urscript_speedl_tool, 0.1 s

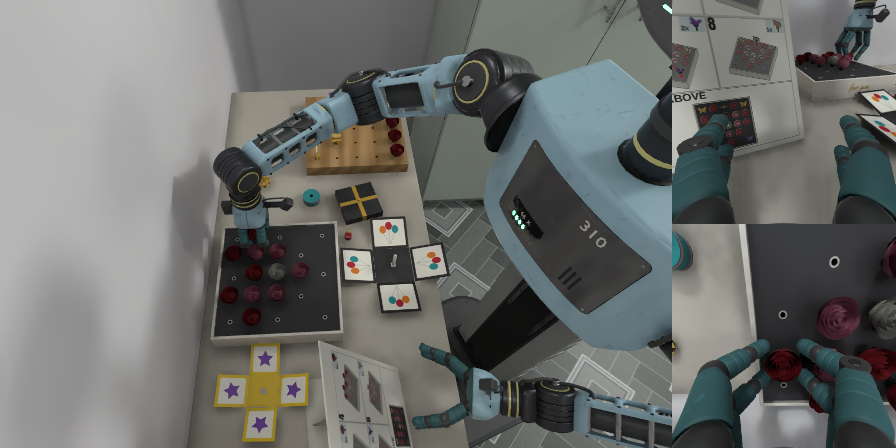R -182 806 477, -1 100 0, 5 0 -100, 27, tips 18 -22 131, 19 21 131, -19 22 131, -19 -22 131. L 162 827 153, -95 26 19, 20 0 98, 112, tips 19 66 131, 19 -66 131, -19 -66 131, -19 66 131. Base. Camera 1642, 0 85 53, 100 1 0

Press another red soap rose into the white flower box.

speedl(in_tool([0.000, 0.000, 0.000, 0.00, 0.00, 0.00]), a=5) # right
rq_move(192) # right
set_thumb([0.000, 0.000, 0.000]) # right
set_index([0.000, 0.000, 0.000]) # right
set_middle([0.000, 0.000, 0.000]) # right
set_ring([0.000, 0.000, 0.000]) # right
speedl(in_tool([0.000, 0.000, 0.000, 0.00, 0.00, 0.00]), a=5) # left
rq_move(0) # left
set_thumb([0.000, 0.000, 0.000]) # left
set_index([0.000, 0.000, 0.000]) # left
set_middle([0.000, 0.000, 0.000]) # left
set_ring([0.000, 0.000, 0.000]) # left
set_base([0.000, 0.000, 0.00])
